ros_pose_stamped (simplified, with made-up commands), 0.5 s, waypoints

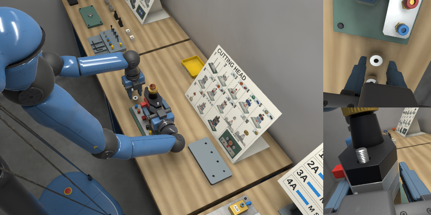R 514 -161 119, 38 92 -1, 92 -38 0, 76. L 539 -22 48, 0 0 -100, -92 38 0, 38. Base. Camera -49 -723 1105, 46 41 -79, 67 -74 0
right_pose: {position: {x: 0.5140, y: -0.1611, z: 0.1193}, orientation: {x: -0.592, y: -0.394, z: -0.584, w: 0.391}}
right_gripper: {position: 0.0764}
left_pose: {position: {x: 0.5393, y: -0.0220, z: 0.0484}, orientation: {x: -0.556, y: 0.831, z: 0.000, w: 0.000}}
left_gripper: {position: 0.0382}
base: {forward: 0.0000, left: 0.0000, turn_left: 0.000}

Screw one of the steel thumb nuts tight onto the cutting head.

right_pose: {position: {x: 0.4903, y: -0.2169, z: 0.1167}, orientation: {x: -0.593, y: -0.395, z: -0.584, w: 0.391}}
left_pose: {position: {x: 0.5407, y: -0.0211, z: 0.0218}, orientation: {x: -0.556, y: 0.831, z: 0.000, w: 0.000}}
base: {forward: -0.0001, left: 0.0001, turn_left: 0.000}
